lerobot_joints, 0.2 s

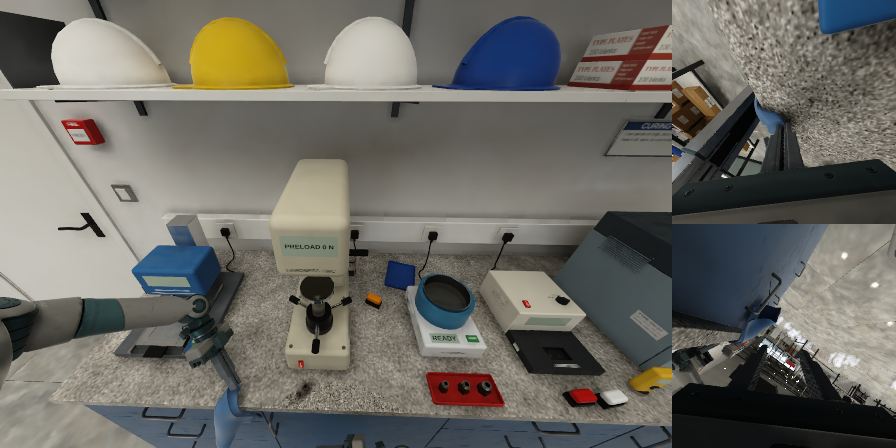R joints -6 23 -50 89 103 -39 45, 257 88 799, 0 96 -27, -87 -13 -48, 60. L joints 68 55 -113 88 121 -61 102, 419 316 887, -43 -46 -78, 90 -14 -41, 3. Torso joints 914. Camera 142 4 1658, 83 2 -56, 3 -100 0
{"right_j1.pos": -5.6, "right_j2.pos": 22.9, "right_j3.pos": -49.8, "right_j4.pos": 89.2, "right_j5.pos": 102.6, "right_j6.pos": -39.4, "right_j7.pos": 44.8, "right_grip.pos": 47, "left_j1.pos": 67.9, "left_j2.pos": 54.9, "left_j3.pos": -112.8, "left_j4.pos": 87.7, "left_j5.pos": 121.2, "left_j6.pos": -60.6, "left_j7.pos": 101.6, "left_grip.pos": 2, "t1.pos": 914.1}

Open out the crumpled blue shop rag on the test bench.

{"right_j1.pos": -5.6, "right_j2.pos": 22.8, "right_j3.pos": -49.8, "right_j4.pos": 89.2, "right_j5.pos": 102.6, "right_j6.pos": -39.4, "right_j7.pos": 44.8, "right_grip.pos": 47, "left_j1.pos": 67.9, "left_j2.pos": 54.7, "left_j3.pos": -112.7, "left_j4.pos": 87.2, "left_j5.pos": 121.0, "left_j6.pos": -60.4, "left_j7.pos": 101.6, "left_grip.pos": 0, "t1.pos": 914.0}
